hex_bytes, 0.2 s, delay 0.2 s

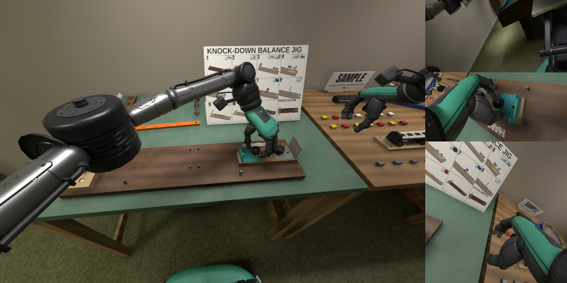R 431 286 366, 0 100 0, 12 0 99, 46, tips 15 16 124, 24 78 126, 7 77 125, -10 40 66, -21 39 59. L 140 361 314, 0 100 0, -75 0 67, 33, tips 16 -23 125, 24 -70 125, 7 -71 125, -10 -43 56, -22 -42 51. Base. Head -5 38. Camera 431, 1 72 69, 100 -1 0

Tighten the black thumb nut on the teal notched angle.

80080080080080080083E8008008008008008008008008008008008008008008007FC7FD8037F77F760CA2B8008008008008008008008008008008008007FC811825800800800800800
